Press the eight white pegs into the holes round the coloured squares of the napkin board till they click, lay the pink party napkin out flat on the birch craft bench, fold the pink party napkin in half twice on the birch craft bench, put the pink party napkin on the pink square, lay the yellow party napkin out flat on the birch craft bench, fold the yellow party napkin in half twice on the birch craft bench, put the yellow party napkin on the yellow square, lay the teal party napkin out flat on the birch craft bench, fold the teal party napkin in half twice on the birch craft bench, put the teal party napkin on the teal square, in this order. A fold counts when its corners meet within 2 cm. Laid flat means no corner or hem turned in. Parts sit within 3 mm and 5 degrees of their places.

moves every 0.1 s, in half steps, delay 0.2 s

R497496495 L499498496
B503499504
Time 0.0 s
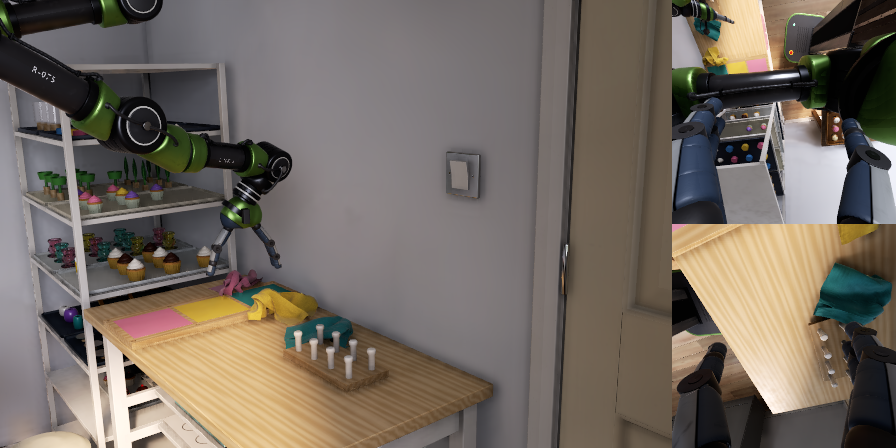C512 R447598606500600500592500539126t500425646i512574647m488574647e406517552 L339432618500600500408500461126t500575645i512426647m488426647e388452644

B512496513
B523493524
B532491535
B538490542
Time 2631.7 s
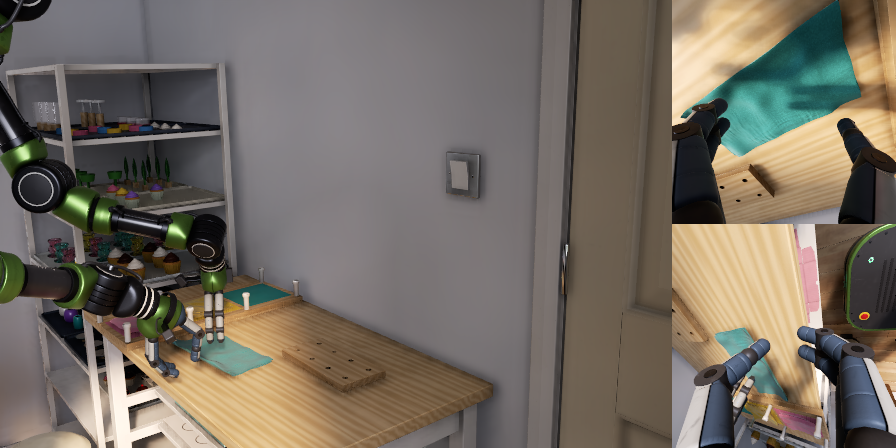C512 R421632555523592531416535459030t500476646i512523647m488523647e362546463 L430635611501600499488501599121t500570645i512431647m488431646e349549591

R467500473509506496500 L508506481502474502500
R479498484 L504502489500484502500
L501500496500492500500
hold
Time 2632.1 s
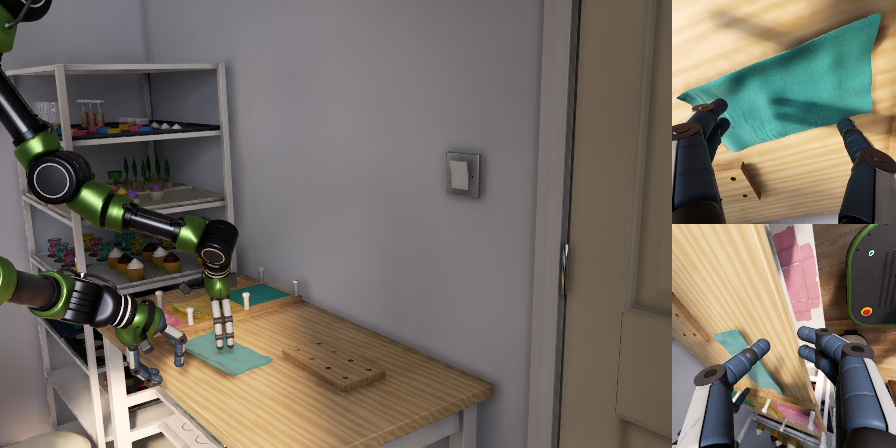C512 R414632550526590535415539464030t500476646i512523647m488523647e368543454 L432637607500600501470499595121t500570645i512431647m488431646e358544589

hold
hold
hold
L498502500
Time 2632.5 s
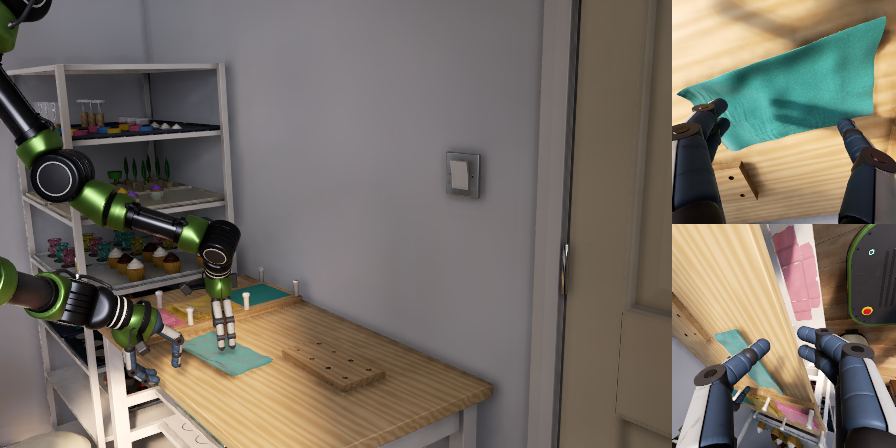C512 R414632549527590536415539465030t500476646i512523647m488523647e370542452 L432637607500600501468499595121t500570645i512431647m488431646e360544589

L498506500
L496510499
L496512499
L496514499
L498514500498500500500
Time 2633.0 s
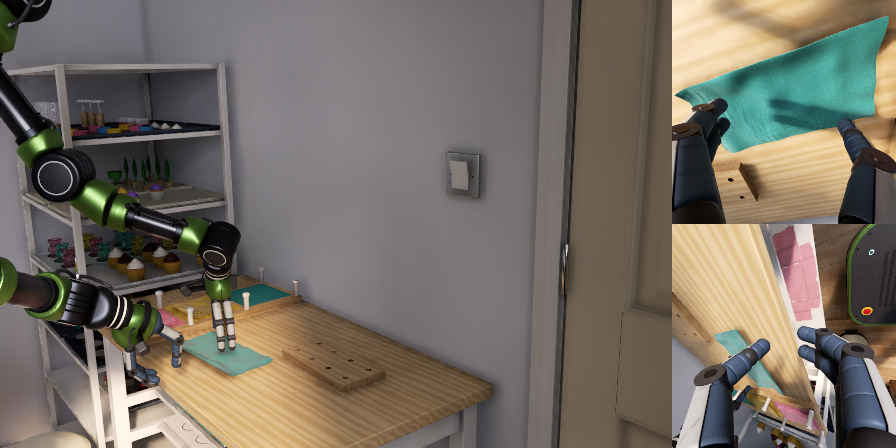C512 R414632549527590536415539465030t500476646i512523647m488523647e370542452 L432638607500600501468499595121t500570645i512431647m488431646e360543589

L498512500
L496514499
L496514499
L498514500
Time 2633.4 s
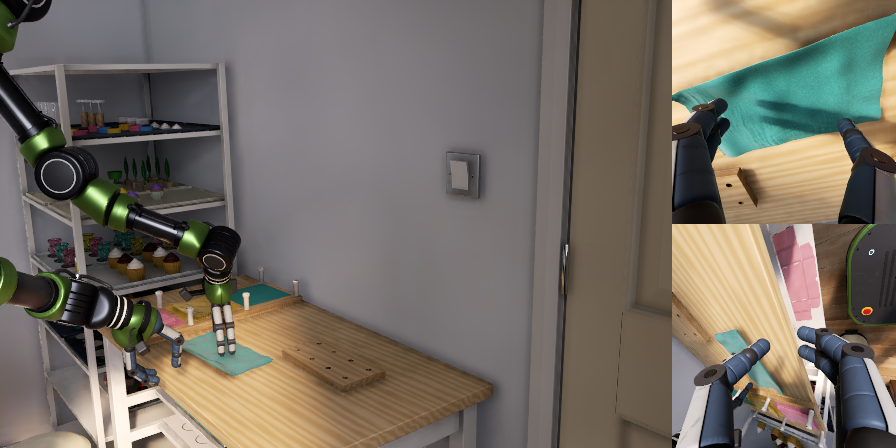C512 R414632549527590536415539465030t500476646i512523647m488523647e370542452 L432641607500600500468500595121t500570645i512431647m488431646e362542589

L498512500
L498512500e522482500
L498514502
L498512502
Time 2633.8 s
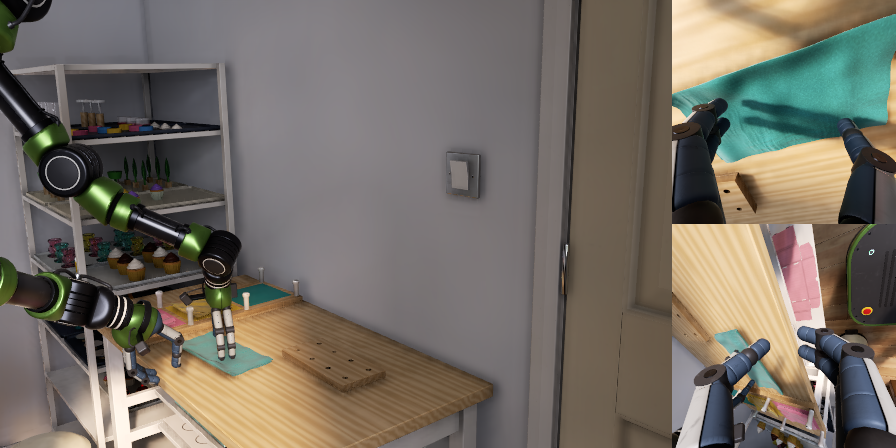C512 R414632549527590536415539465030t500476646i512523647m488523647e370542452 L432643607500600500468500595121t500570645i512431647m488431646e365541589

L498510502
hold
hold
hold
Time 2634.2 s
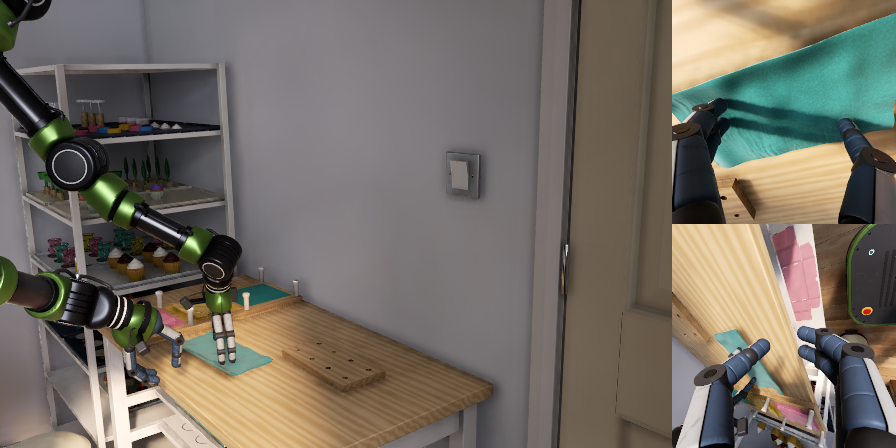C512 R414632549527590536415539465030t500476646i512523647m488523647e370542452 L432646607500600500468500595121t500570645i512431647m488431646e368538589

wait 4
L498498502
hold
hold
L498500502
hold
L498502502
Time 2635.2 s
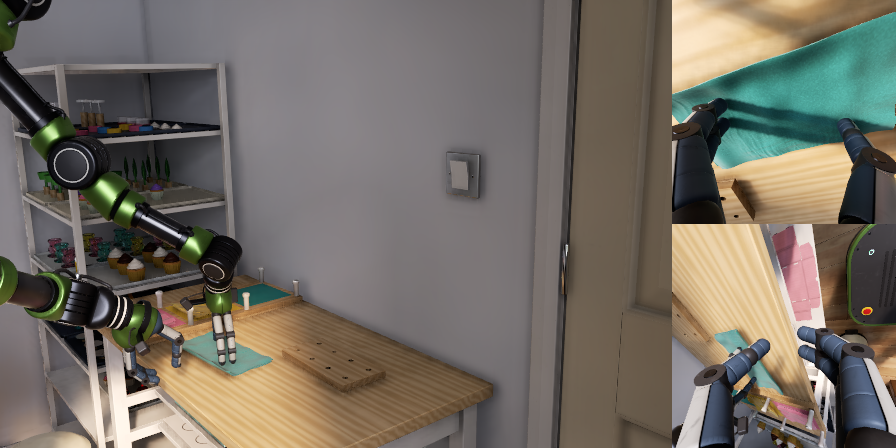C512 R414632549527590536415539465030t500476646i512523647m488523647e370542452 L432646607500600500468500595121t500570645i512431647m488431646e369537590

L498504500
hold
hold
hold
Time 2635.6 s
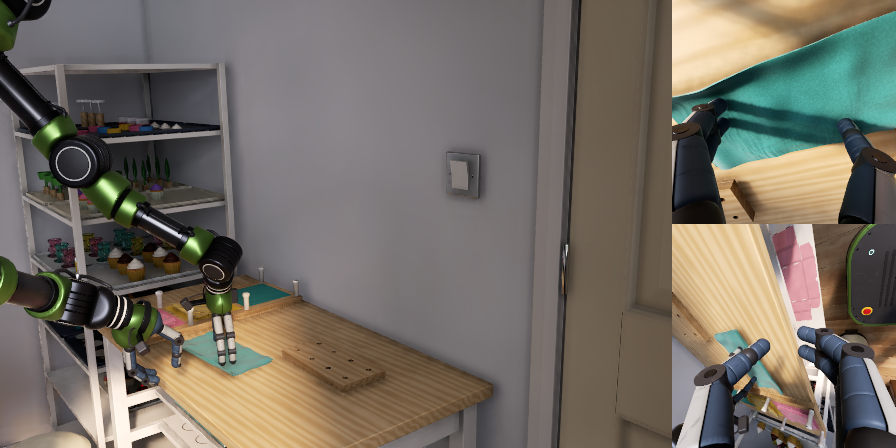C512 R414632549527590536415539465030t500476646i512523647m488523647e370542452 L432646607500600500468500595122t500570645i512431646m488431646e370536590

hold
L496502501500502500500
L496502499500508500500
L498502500500514500500
L498502498500518500500t500499501
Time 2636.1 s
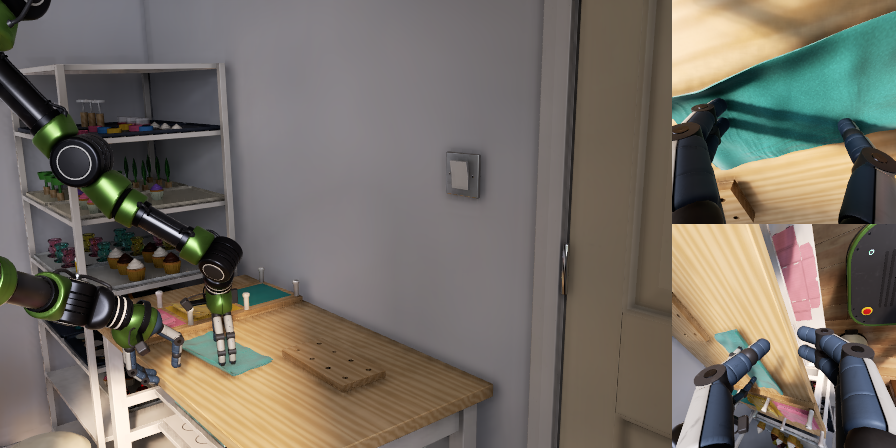C512 R414632549527590536415539465030t500476646i512523647m488523647e370542453 L432646607500600500468500595122t500570645i512431646m488431646e370536590

L496502497500522500500m500500501
L495502497500524500500i500500501
L496502497498526500500
L496502497498526500500
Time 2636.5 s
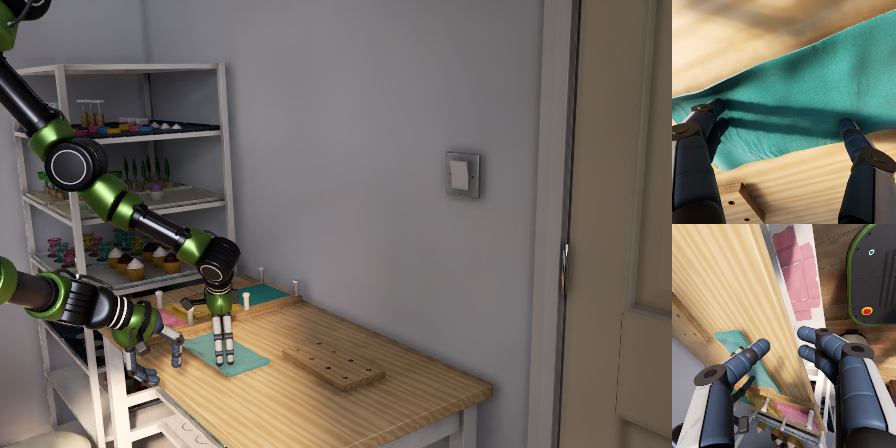C512 R414632549527590536415539465030t500476646i512523647m488523647e370542453 L432646607500600500478500598123t500571645i512431646m488431647e368538589

L496502497500526500500
L496504497500526498500t500494502i500505501m500504501
L497504495500526498500t500488503i500509502m500508502
L495502495500526500500t500484504i500512503m500512503
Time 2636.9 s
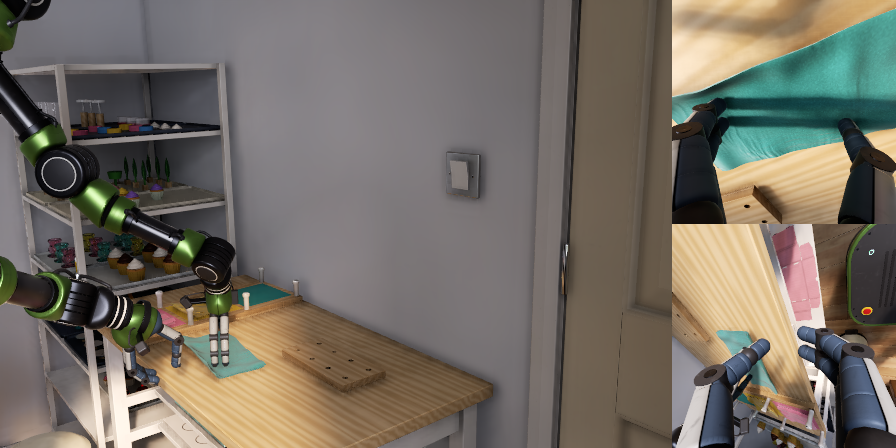C512 R414632549527590536415539465030t500476646i512523647m488523647e370542453 L432646607500600500492500600123t500571646i512430647m488431647e363541589

L495504495500526500500t500487503i500510502m500510502
L495504497500526500500t500494501i500505501m500505501
L493506496500526500500t500500499i500501499m500500499
L493504496498526500500t500502499i500499499m500498499
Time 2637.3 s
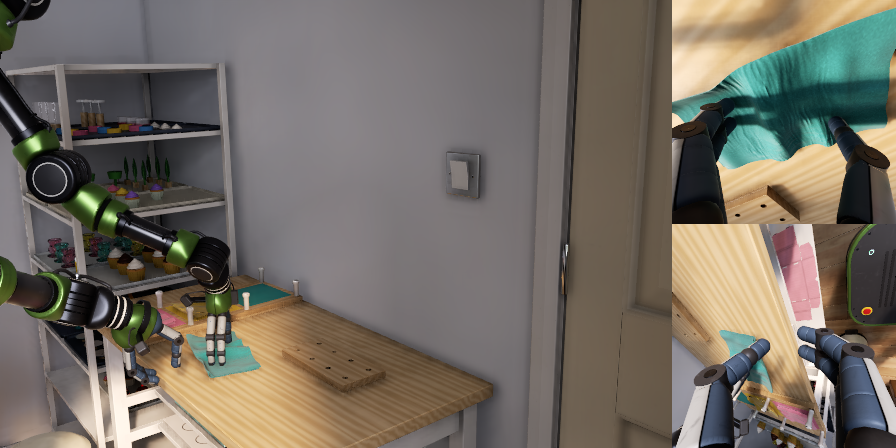C512 R414632549527590536415539465030t500476646i512523647m488523647e370542453 L432646606500600500506500600104t500560649i512439649m488439649e358544589

L493504496500526500500t500503499i500498499
L495502495500526500500t500502499m500498499
L495502495500526500500t500502499i500498499
L495502495500526500500t500502499m500498499
